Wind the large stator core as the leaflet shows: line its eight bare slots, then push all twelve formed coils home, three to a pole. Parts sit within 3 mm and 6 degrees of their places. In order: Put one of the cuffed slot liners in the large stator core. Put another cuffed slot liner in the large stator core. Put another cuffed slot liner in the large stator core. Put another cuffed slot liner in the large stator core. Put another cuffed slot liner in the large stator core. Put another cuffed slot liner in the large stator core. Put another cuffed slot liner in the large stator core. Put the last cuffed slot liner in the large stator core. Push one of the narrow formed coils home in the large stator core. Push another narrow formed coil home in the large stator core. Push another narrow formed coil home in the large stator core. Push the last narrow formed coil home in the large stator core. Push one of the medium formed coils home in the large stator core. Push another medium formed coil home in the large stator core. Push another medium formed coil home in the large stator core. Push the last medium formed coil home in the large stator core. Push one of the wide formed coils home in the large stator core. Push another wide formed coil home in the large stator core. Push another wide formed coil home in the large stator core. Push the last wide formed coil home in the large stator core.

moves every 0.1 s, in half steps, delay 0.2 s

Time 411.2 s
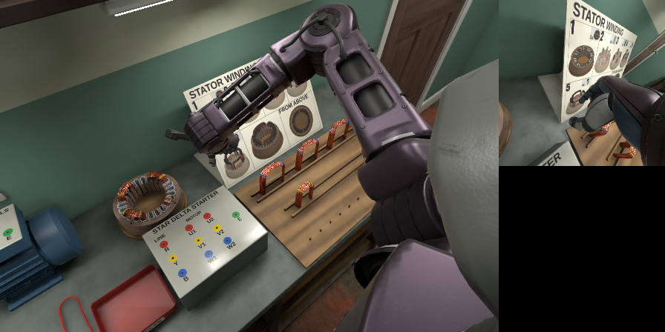C548 R476627374484599505536501593018t513518604i513561605m505537562r492534555l482533550e531550362

hold
hold
hold
hold
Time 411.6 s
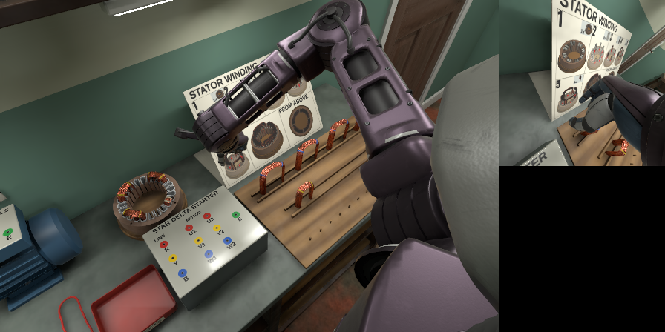C548 R481627374487599504538501593019t512517604i513562605m505537562r492534555l482533550e533548362

hold
hold
R500500500
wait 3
R504498498 B500500501
R509498501500502500500 B500500505
R517500506500504500500 B500500509
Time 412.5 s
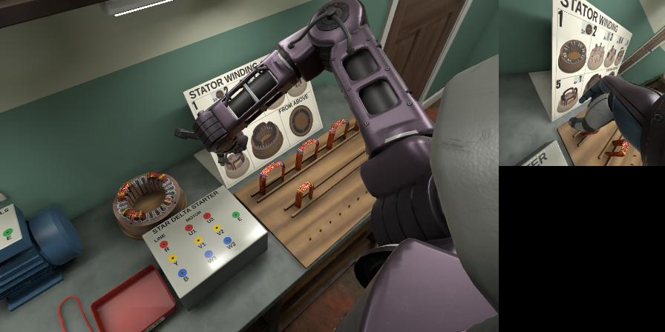C548 R480627374487599504538501593019t512517604i513562605m505537562r492534555l482533550e533548362

R521500508500506500500e518498501 B500500512
R522500506 B500500512
R512498503500504500500 B500500509
hold
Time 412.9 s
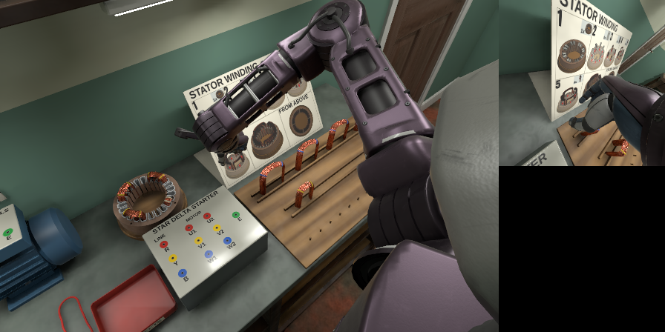C548 R481627374487599504538501592019t512517604i513562605m505537562r492534555l482533550e533549362

R501498498
hold
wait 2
R504498498500492500500
R507498497500482500500
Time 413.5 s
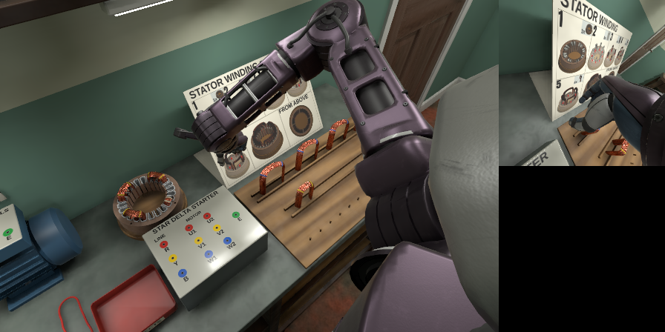C548 R480627374487599504538502592019t512517604i513562605m505537562r492534555l482533550e533548362

R512498496500474500500
R516498496500468500500
R517498499502464501500
R517498499502464501500
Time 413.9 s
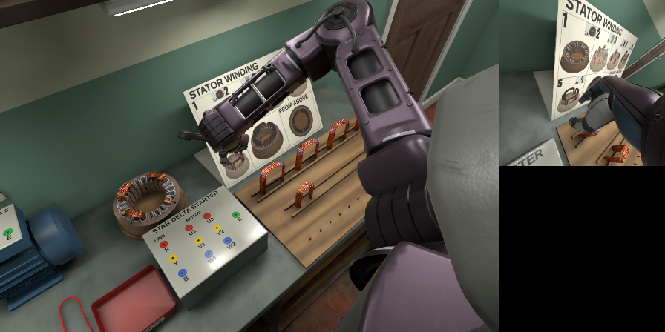C548 R481627374487599503530502595019t512517604i513562606m505537562r492534555l482533550e537549363

R515500498500464500500e569542502
R514500499500464500500
R516500500500464500500e570546493
R515500498500464500500
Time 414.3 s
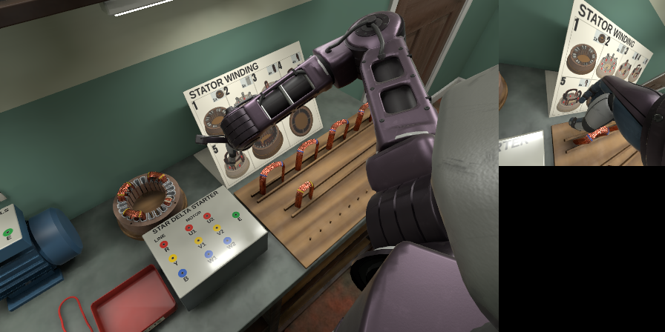C548 R485626374486599499501501600019t512517604i513562606m505537562r492534555l482533550e551556364

R515500498500464500500
R513500498502464501500
R514500497502464501500
R514500497500464500500
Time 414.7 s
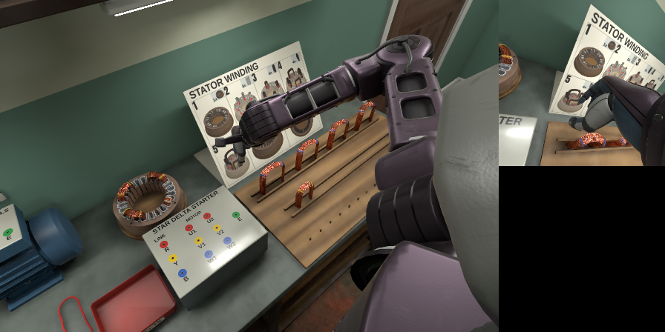C548 R488627375487599496478501598019t512517604i513562606m505537562r492534555l482533550e564564362

R514498497500464500500
R514498497500464500500
R514500497500464500500
R514500497500464500500
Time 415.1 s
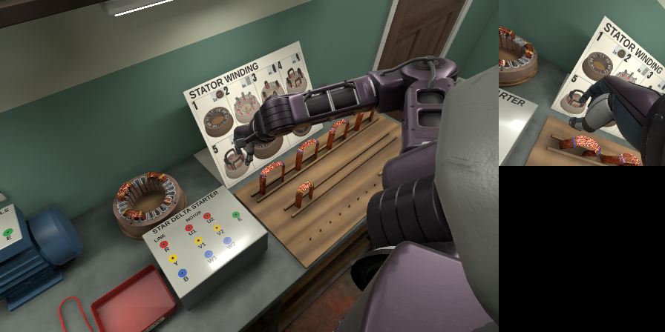C548 R492627375489599493451501587019t512517604i513562606m505537562r492534555l482533550e575572358

R515500495500464500500
R512500496500464500500
R512500496500464500500
R514498497500464500500
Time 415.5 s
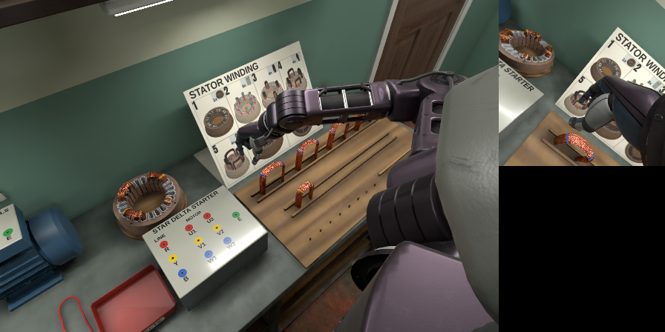C548 R495626374491599490430501571019t512517604i513562606m505537562r492534555l482533550e582577354

R515498498500464500500
R514500497500464500500
R514500497501464498500
R514500497501464498500
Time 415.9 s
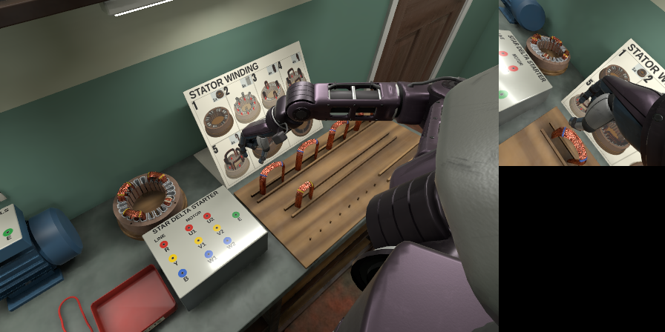C548 R498626374493599488415501553019t512517604i513562606m505537562r492534555l482533550e585578351

R512498496500462500500
R512498496500462500500
R510498495500464500500
R510498495500464500500
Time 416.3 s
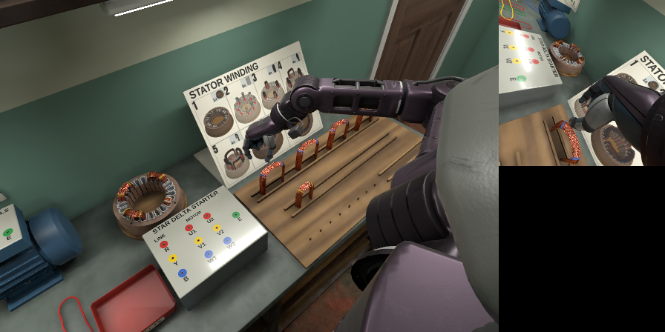C548 R501626374497599487403501525019t512517604i513562606m505537562r492534555l482533550e586578351

R513500494501464498500
R513500494501464498500
R511500493499464497500
R511500493499466497500
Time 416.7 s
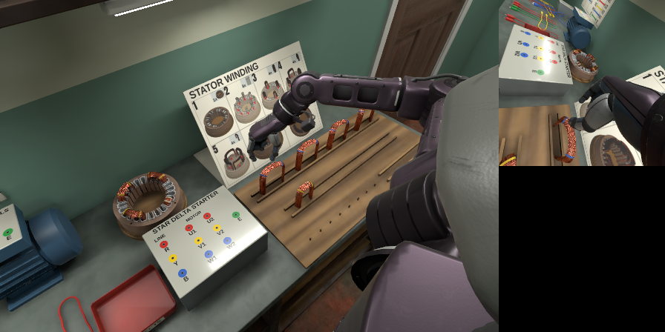C548 R504626373501599487400501499019t512517604i513562606m505537562r492534555l482533550e585577351

R508500495501478498500
hold
hold
hold
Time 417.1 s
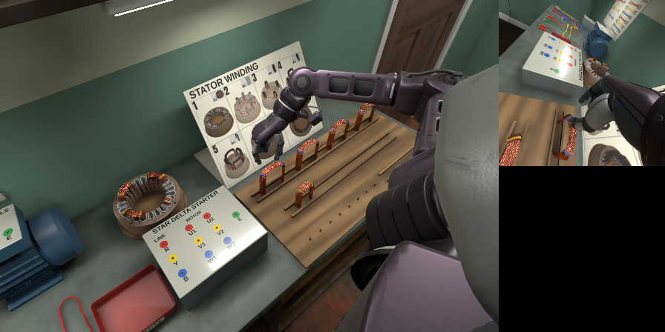C548 R506626373505599487403502477019t512517604i513562606m505537562r492534555l482533550e583576353

Re499488502
Re498478503
Re498476503
hold
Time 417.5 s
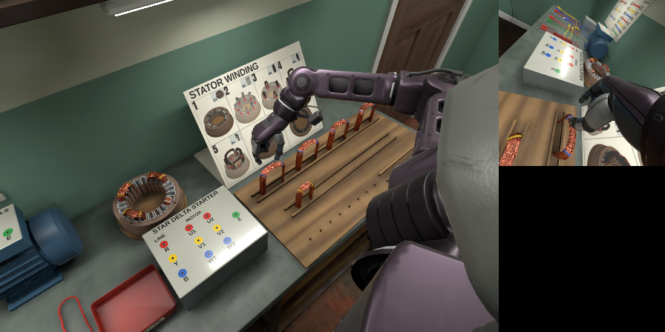C548 R506626373505599488403502476019t512517604i513562606m505537562r492534555l482533550e583575353

hold
hold
hold
hold
hold
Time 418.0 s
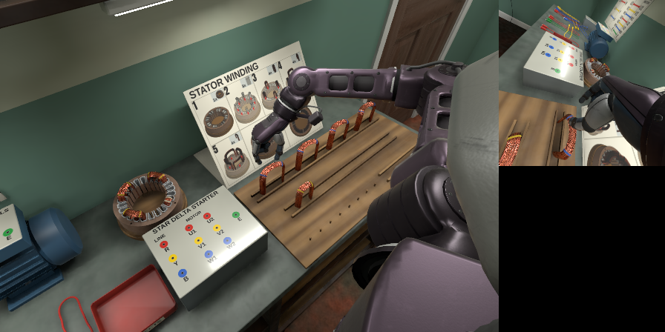C548 R506626373505599488403502476019t512517604i513562606m505537562r492534555l482533550e583572354

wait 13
R505500496500486500500
R510500495501470498500
R513500494501464498500
R513500494501464498500
R513498494501464498500
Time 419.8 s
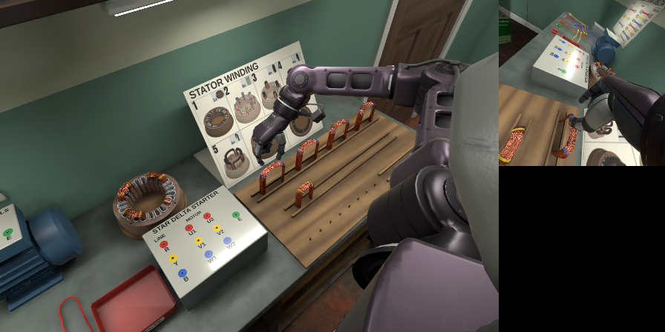C548 R507626372507599489407503463019t512517604i513562605m505537562r492534555l482533550e581571354

R513498494499464497500
R515500495499464497500
R514502492501464498500
R514500492501464498500
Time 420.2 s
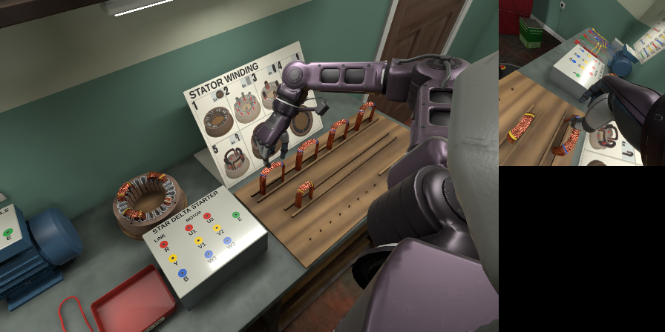C548 R510626371511599491420504440019t512517604i513562606m505537562r492534555l482533550e578570356

R513500494501464498500
R513500494501464498500
R514500492500464500500
R514502492500466500500
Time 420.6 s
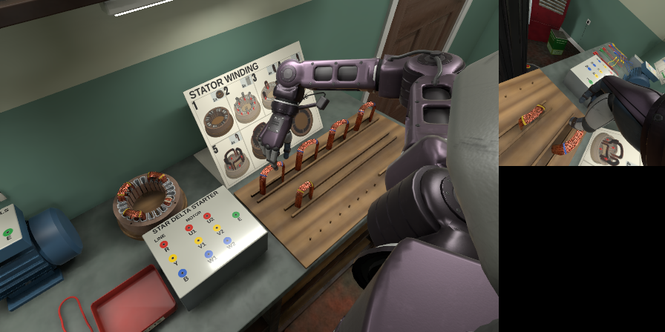C548 R513627370513599495439505421019t512517604i513562605m505537562r492534555l482533550e575569358

R514502492501468498500
R514502492503468499500
R514502492503466499500
R514504492503464499500
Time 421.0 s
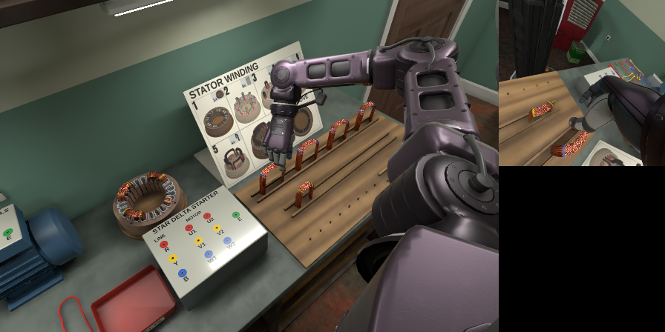C548 R516627369514599499460505408019t512517604i513562606m505537562r492534555l482533550e571563359

R512504491501464498500
R512504491500464500500
R514500492502464501500
R520500491503464499500
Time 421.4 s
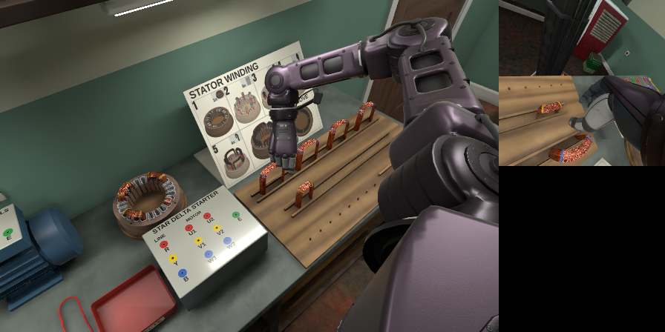C548 R519628367514599504485506401019t512517604i513562605m505537562r492534555l482533550e567556361

R518502490501464498500
R515502490501464498500
R514502492503464499500
R514506492503464499500
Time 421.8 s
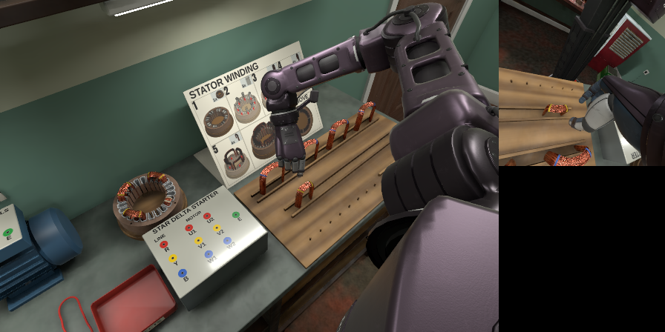C548 R522629366512599508512507401019t512517604i513562606m505537562r492534555l482533550e564551362

R515512490502464501500
R515516490502464501500
R516518493502464501500
R516520493502466501500
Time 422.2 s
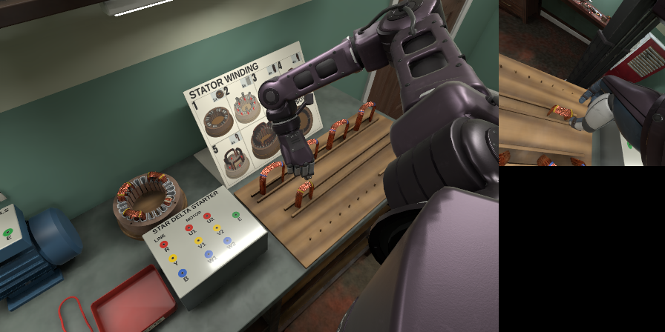C548 R525630364510599512535508407019t512517604i513562606m505537562r492534555l482533550e562549363

R514524492502470501500
R509528493501482498500
R504534498501492498500
R500526500e425454485
